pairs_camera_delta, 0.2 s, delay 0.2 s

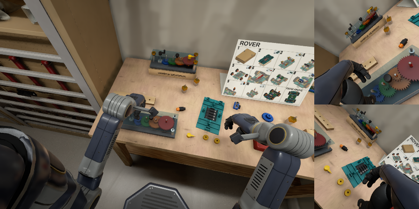R 291 112 582, 0 57 82, -5 -82 57, 36, tips 15 21 124, 24 72 126, 6 72 125, -10 40 66, -21 39 59. L -79 35 668, -1 57 82, -21 80 -56, 38, tips 15 -20 125, 24 -73 125, 6 -73 125, -10 -41 66, -21 -39 59. Base. Head 12 55. Camera 685, 0 -57 -82

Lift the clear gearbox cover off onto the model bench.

R: thumb thumb_x=+0 thumb_y=-1 thumb_z=+0 index index_x=+0 index_y=+0 index_z=+0 ring ring_x=+0 ring_y=+0 ring_z=+0 little little_x=+0 little_y=+0 little_z=+0 | L: position x=+48 y=+7 z=+1 rotation rx=-0.1 ry=+0.3 rz=+0.0 grip=+1 thumb thumb_x=+0 thumb_y=+0 thumb_z=+0 index index_x=+0 index_y=+0 index_z=+0 middle middle_x=+0 middle_y=+0 middle_z=+1 ring ring_x=+0 ring_y=+0 ring_z=+0 little little_x=+0 little_y=+0 little_z=+0 | head pan=-0.1 tilt=-0.1
